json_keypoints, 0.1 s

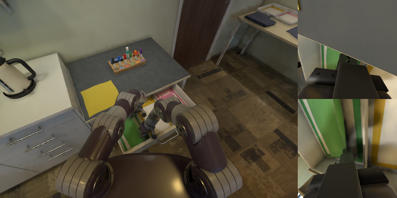R 351 49 705, -22 38 -90, 44 -78 -44, 2. L 504 139 706, -16 42 -90, 45 -78 -44, 11. Base. Head 0 54. Camera 16 0 1617, 58 0 -81, 0 -100 0
{"right": {"points": [377.5, 3.0, 812.8, 346.3, 57.9, 710.1, 356.3, 40.3, 700.2]}, "left": {"points": [523.1, 89.1, 813.9, 511.0, 126.7, 699.5, 497.0, 151.2, 713.3]}, "base": [0.0, 0.0, 0.000], "head": [0.000, 0.950]}

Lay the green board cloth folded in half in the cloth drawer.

{"right": {"points": [377.5, 2.2, 812.9, 342.7, 63.2, 713.8, 359.7, 33.2, 696.8]}, "left": {"points": [523.3, 89.1, 814.7, 512.6, 124.0, 698.8, 495.5, 153.9, 715.8]}, "base": [-0.1, 0.1, 0.000]}
